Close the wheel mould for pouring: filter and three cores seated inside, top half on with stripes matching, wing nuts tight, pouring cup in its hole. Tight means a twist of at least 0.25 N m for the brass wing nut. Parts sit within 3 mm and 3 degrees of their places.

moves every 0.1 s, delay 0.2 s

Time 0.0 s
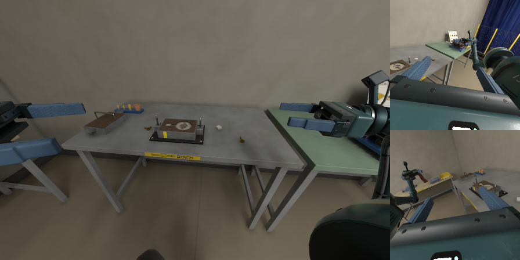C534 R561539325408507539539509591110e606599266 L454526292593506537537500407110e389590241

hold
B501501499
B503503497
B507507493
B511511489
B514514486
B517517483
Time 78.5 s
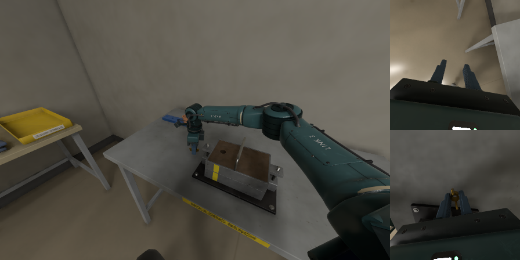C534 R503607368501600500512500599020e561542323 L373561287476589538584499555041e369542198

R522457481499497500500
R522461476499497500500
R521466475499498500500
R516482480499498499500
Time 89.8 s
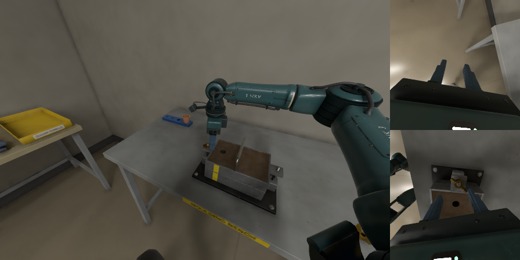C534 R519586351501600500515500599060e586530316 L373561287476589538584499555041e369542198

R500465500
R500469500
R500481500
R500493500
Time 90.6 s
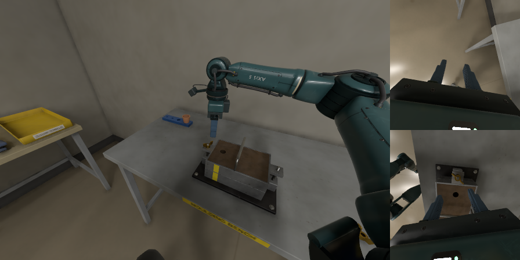C534 R519571351501600500515500599060e585525315 L373561287476589538584499555041e369542198

B502503487
B503504477
B504505468
B505507460
B507509452
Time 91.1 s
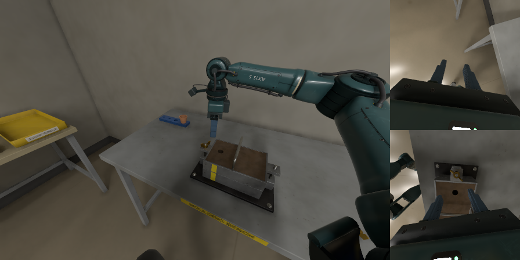C534 R519571351501600500515500599060e586525314 L373561287476589538584499555041e368542200

B508510444
B509511437
B509511431
B510512427
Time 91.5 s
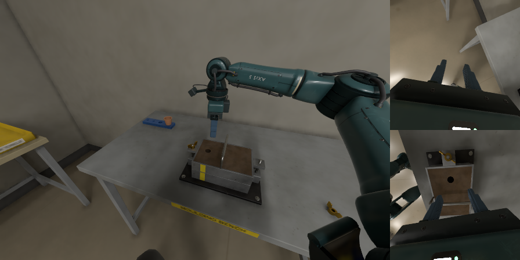C534 R519571351501600500515500599060e585525315 L373561287476589538584499555041e369542198

B511513424
B511514421
B511514419
B512514418
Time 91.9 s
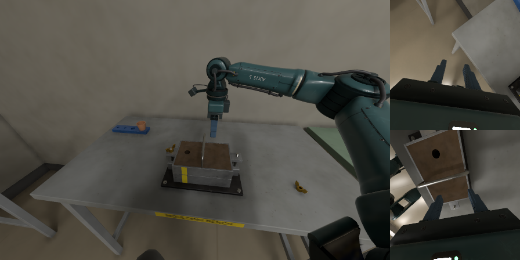C534 R519571351501600500515500599060e587525313 L373561287476589538584499555041e368542203

B512513419
B511513421
B510513424
B510512428
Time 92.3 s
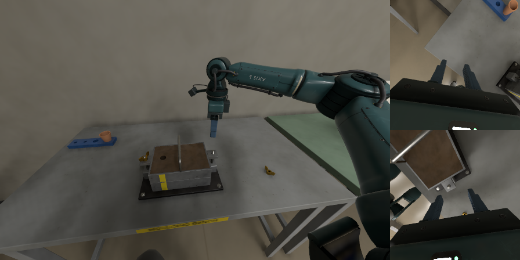C534 R519571351501600500515500599060e587525312 L373561287476589538584499555041e368542202

B510511433
B509511439
B507510445
B506508453
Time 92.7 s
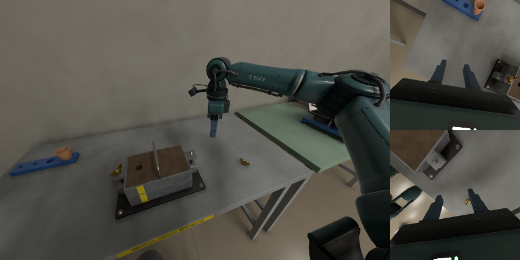C534 R519571351501600500515500599060e586525313 L373561287476589538583499555041e368542201

B505506461
B504505470
B503504479
B501502489
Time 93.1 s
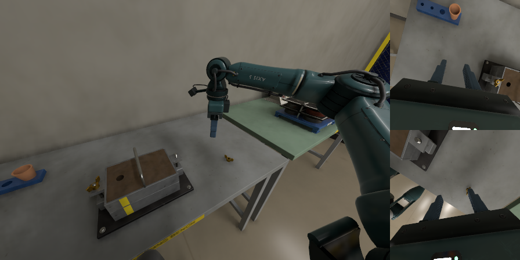C534 R519571351501600500515500599060e585525314 L373561287476589538583499555041e368542199

hold
hold
hold
hold
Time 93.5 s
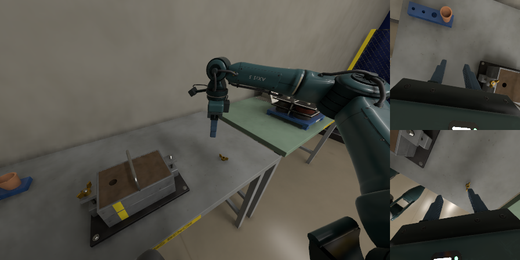C534 R519571351501600500515500599060e585525315 L373561287476589538584499555041e369542198

R507514504500506500481
R515528508500512500500
R520538512500515500500
R521541513500517500500
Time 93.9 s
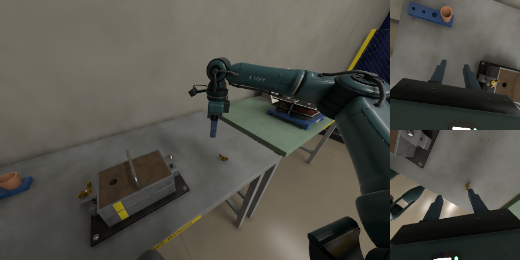C534 R521575352501600500521500598053e587527315 L373561287476589538584499555041e369542198

R523543513500518500500
R523543513500518500500
R521541513500517500500
R518538511500516500500
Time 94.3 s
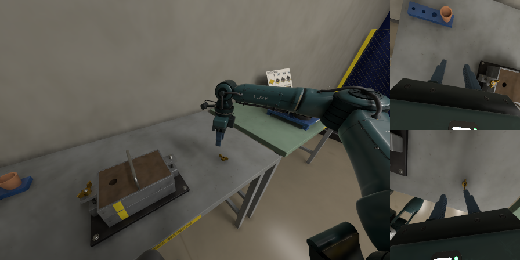C534 R532595358501600499548500588041e592535313 L373561287476589538584499555041e369542198

R511531507501510500500
R505524503
R502514501e500502500
hold
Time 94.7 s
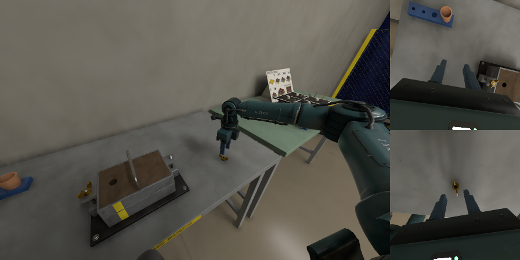C534 R537609362501600500561500579041e593541313 L373561287476589538584499555041e369542198

hold
hold
hold
R499510499
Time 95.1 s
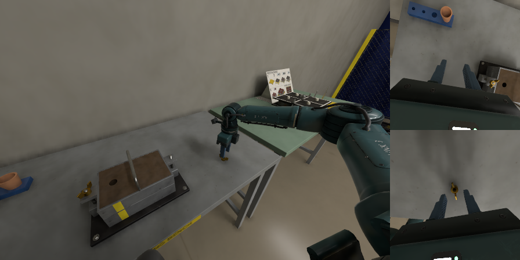C534 R537610362501600500561500580041e593541313 L373561287476589538584499555041e369542198

R498521499
R498524500
R499519500
R500511500
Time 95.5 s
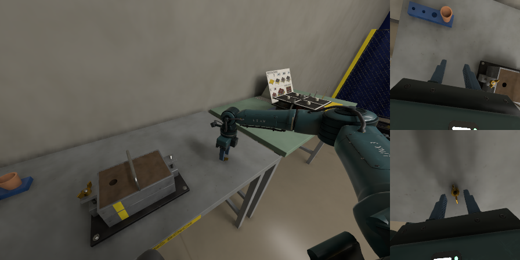C534 R536618361501600500561500580041e592544314 L373561287476589538584499555041e369542198

R500504500
hold
hold
R500500500500500500469
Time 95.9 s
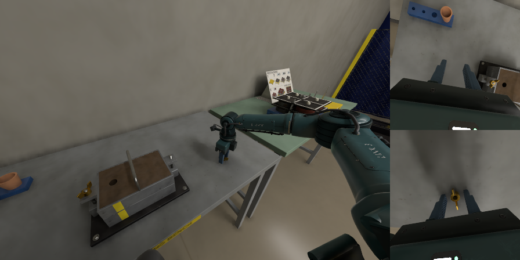C534 R536620361501600500561500580041e592545314 L373561287476589538584499555041e369542198

hold
hold
hold
hold
hold
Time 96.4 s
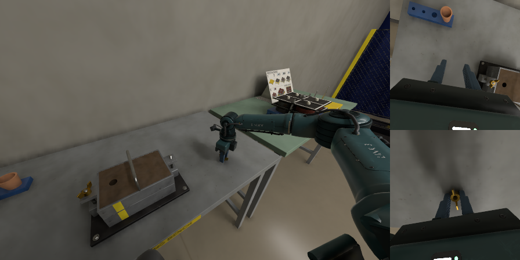C534 R536620362501600500561500580020e592545314 L373561287476589538584499555041e369542198

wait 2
R495490498500499500500
R488480495500498500500
R476475490500495500500
R465476485499493500500
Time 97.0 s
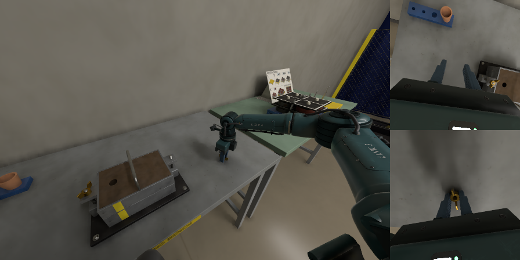C534 R534616360501600500559500580020e591544314 L373561287476589538584499555041e369542198

R459476483499492500500
R458476483500491500500e476485509
R459476483500491500500e473485509
R458476483500492500500
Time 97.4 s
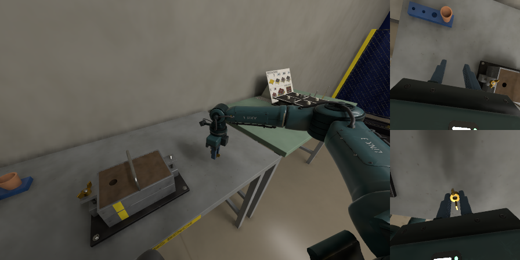C534 R518605354501600500549500587020e583538318 L373561287476589538583499555041e369542198

R458476483500492500500
R459477483500491500500
R458476483500491500500
R459477484500492500500
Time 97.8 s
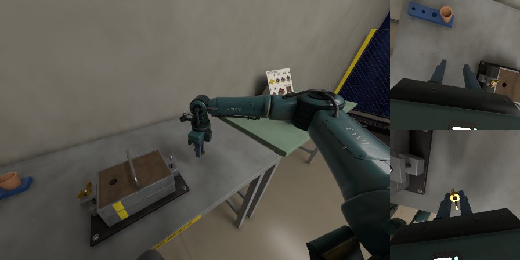C534 R502596347501600500540500592020e570533321 L373560287476589538584499555041e369542198

R460477485500493500500
R464481486500493500500
R474492489500494500500
R484503493
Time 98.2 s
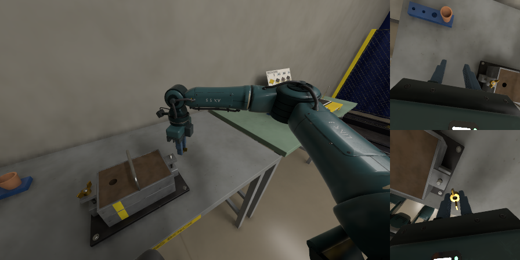C534 R484586340502600500528500596020e555529322 L373560287476589538583499555041e369542198

R493505497500499501500
hold
hold
hold
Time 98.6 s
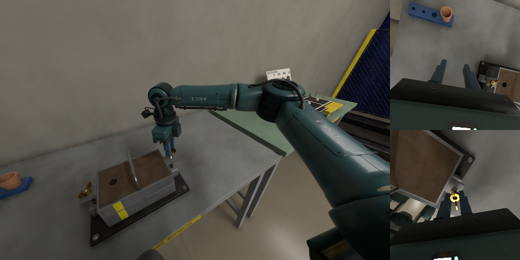C534 R478586337501600500524500597020e552530322 L373560287476589538584499555041e369542198

hold
R499503501
R499506501
R499507500
R500507500
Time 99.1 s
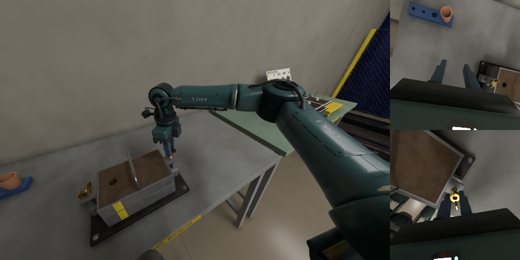C534 R478588338501600500524500597020e552530322 L373560287476589538584499555041e369542198

R500507500
R500507500
R500507500
R500507500
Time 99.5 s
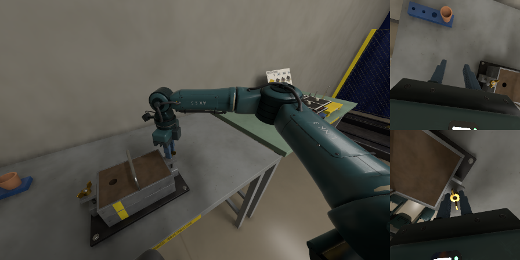C534 R478590338501600500524500597020e552532322 L373560287476589538584499555041e369542198

hold
hold
R501502499500522500500
R501502499500545500500
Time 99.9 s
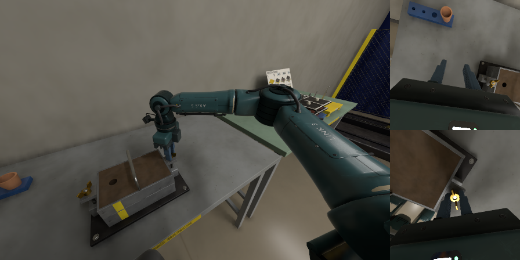C534 R478592338501600500524500597020e551532322 L373560287476589538584499555041e369542198

R501502499499555500500e501493499
R501502499499556500500
R501502499499556499500
R500502499499552499500
